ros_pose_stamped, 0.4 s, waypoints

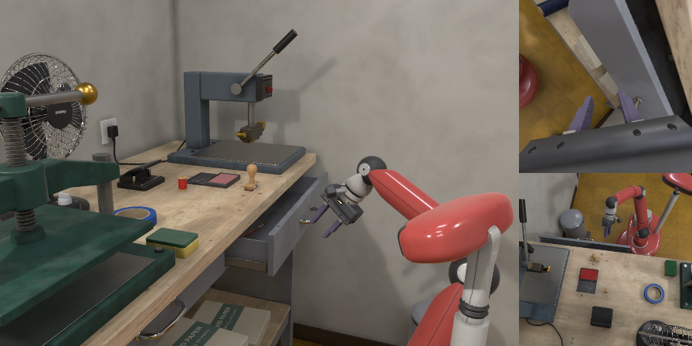R 292 -299 80, 58 -5 -81, 75 -35 55, 44. Camera 40 880 578, 34 -90 -27, -94 -35 1
pose: {position: {x: 0.2921, y: -0.2994, z: 0.0798}, orientation: {x: 0.787, y: 0.537, z: 0.237, w: 0.191}}
gripper: {position: 0.0435}

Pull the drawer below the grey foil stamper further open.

pose: {position: {x: 0.3113, y: -0.4352, z: 0.0799}, orientation: {x: 0.705, y: 0.629, z: 0.064, w: 0.322}}
